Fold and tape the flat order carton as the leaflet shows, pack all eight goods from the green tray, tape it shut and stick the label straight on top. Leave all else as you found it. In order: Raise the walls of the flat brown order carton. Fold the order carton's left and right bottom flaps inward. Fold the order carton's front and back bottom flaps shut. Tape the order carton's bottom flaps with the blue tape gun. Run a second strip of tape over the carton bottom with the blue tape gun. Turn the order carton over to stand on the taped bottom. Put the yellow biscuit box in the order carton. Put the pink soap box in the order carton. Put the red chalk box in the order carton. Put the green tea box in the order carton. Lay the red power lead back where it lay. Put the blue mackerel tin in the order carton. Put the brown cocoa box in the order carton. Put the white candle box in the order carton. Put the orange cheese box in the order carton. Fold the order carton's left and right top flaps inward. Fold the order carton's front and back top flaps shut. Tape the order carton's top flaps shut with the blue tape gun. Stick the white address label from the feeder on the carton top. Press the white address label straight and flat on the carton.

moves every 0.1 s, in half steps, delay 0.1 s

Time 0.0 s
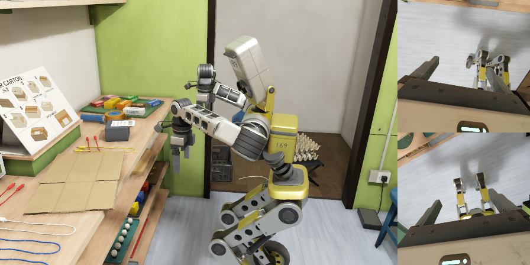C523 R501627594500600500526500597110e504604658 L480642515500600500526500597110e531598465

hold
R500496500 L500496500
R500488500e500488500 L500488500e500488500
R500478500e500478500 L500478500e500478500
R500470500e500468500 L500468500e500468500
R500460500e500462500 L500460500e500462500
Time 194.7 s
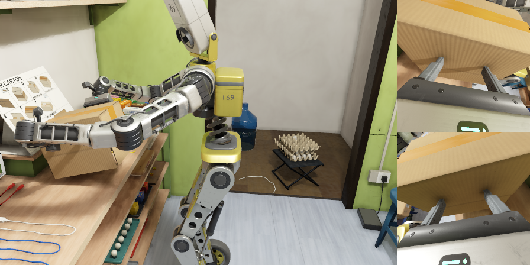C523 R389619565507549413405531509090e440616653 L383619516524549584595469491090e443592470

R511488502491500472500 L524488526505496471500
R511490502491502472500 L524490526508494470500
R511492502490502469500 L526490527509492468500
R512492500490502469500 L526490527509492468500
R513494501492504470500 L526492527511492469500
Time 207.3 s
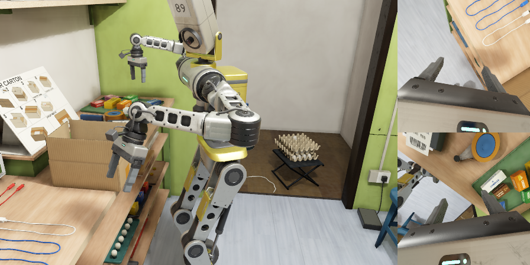C523 R410607688500600501425499567080e483567703 L440626452468591473433499574090e524579448

L502500501 B500500576
B500500579
B500500581
B500500583
B500500584
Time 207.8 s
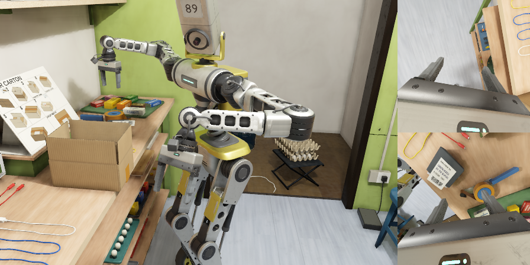C523 R379607649500600501408499539080e440567685 L485626437479591464412499548090e569579462

B500500584
B500500584
B500500583
B500500582
B500500580
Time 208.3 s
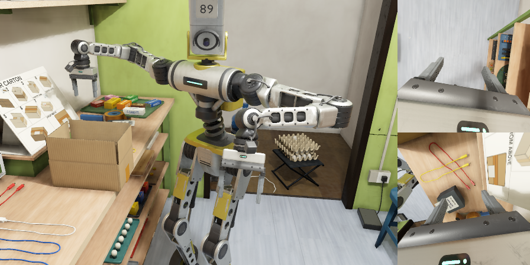C523 R365607609499600501401499511080e415567664 L527626436490591459402499521090e597579481

B500500578
B500500575
B500500572
B500500569
B500500565
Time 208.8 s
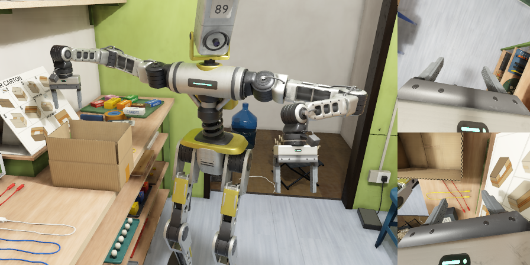C523 R362607563499600501402499479080e391567627 L570626449503591458401499490090e625579517

B500500560
B500500555
B500500550
R499500502 B500500544
L498500499 B500500538
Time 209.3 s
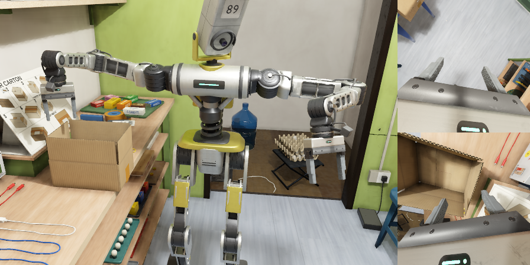C523 R368607536499600501408499461080e385567606 L593626463511591460404499471090e633579538

B500500532
B500500526
B500500520
R499500502 B500500514
L499500497 B500500507
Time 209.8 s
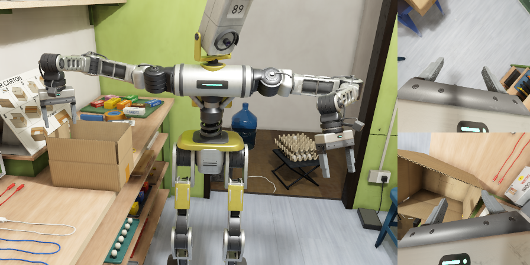C523 R373607521499600501413499451080e382567591 L605626473515591461408499461090e637579553

B497500501
B489500499
R501498503 B478500500
B467500501
B458500500
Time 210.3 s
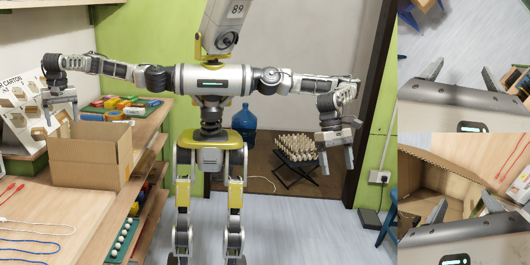C523 R373607527499600501413499451080e383567596 L606626479516591461408499461090e637579558

B450500500
L499498502 B443500500
B438500500
B435500500
B434500500
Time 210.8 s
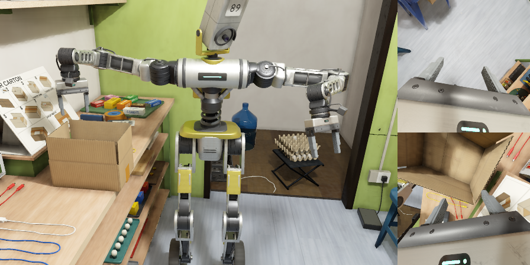C523 R374607561499600501413499451080e384567631 L607626513516591461408499461090e639579593

B435500500
B437500500
B441500500
B447500500
B455500500
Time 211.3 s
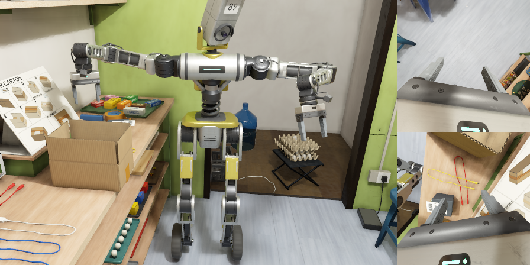C523 R375607592499600500413499451080e384567659 L607626544516591461408499461090e639579621

B464500500
B473500500
B484500500
B494500499
B500500493
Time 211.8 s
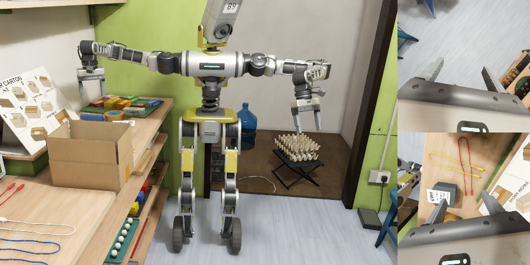C523 R376607608499600500413499451080e385567677 L608625560516591461408499461090e640579640

B501500483
B500500471
R498500503 B499500460
L498500499 B499500451
B499500443
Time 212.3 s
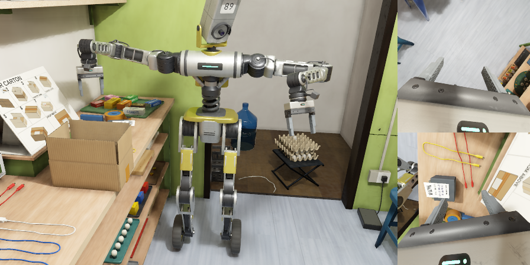C523 R370607622499600501408499460080e387567688 L597626550512591460404499470090e637579629

L498500499 B500500436
R499500502 B500500430
R499500502500502500500 B500500425
B500500423
B500500423
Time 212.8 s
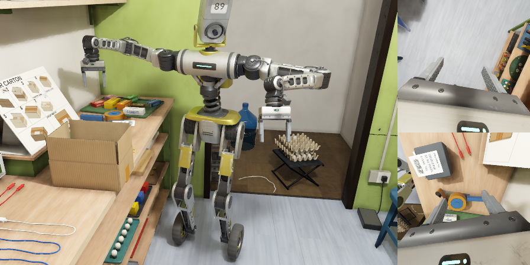C523 R364607660499600501401499486080e396567719 L563626531501591458400499496090e624580598

B500500424
B500500427
B500500431
B500500438
B500500445
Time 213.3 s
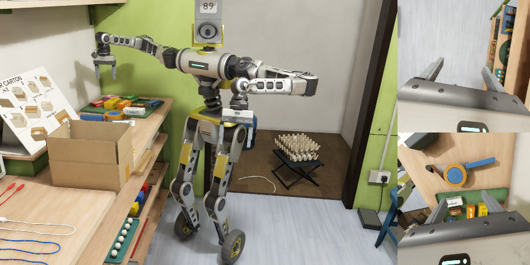C523 R369607704499600501401499516080e420567753 L521626522488591460403499526090e596580565

R501500498 B500500454
B500500464
B500500475
R499500497 L503500499 B500500486
R499500497500498500500
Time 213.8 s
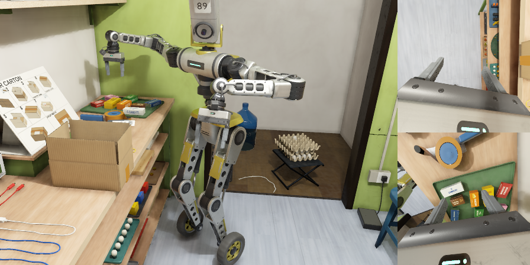C523 R375607721499600501404499528080e432567763 L504626522484591462407499538090e584580555

hold
hold
hold
R493512512500500500496
R487524527
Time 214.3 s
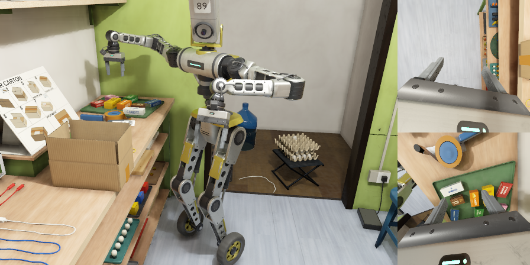C523 R375607721499600501404499527080e431567763 L504626522483591462407499538090e584579556

R479536541
R474544550
R470552556
R467558562
R464562567500500500500
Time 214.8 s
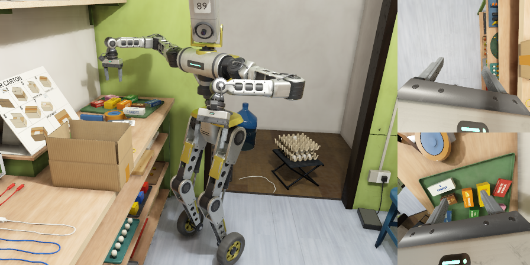C523 R368619733500600501404499527076e434566764 L504626522483591462407499538090e584579556

R465562570
R466562568
R465560565
R466556559500498500500
R470548552
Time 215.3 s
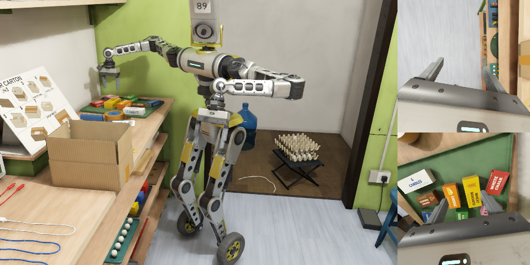C523 R358638754500600500404500527076e428568762 L504626522483591462407499538090e584579556

R476538542
R483528529
R491514516
R497504505
hold
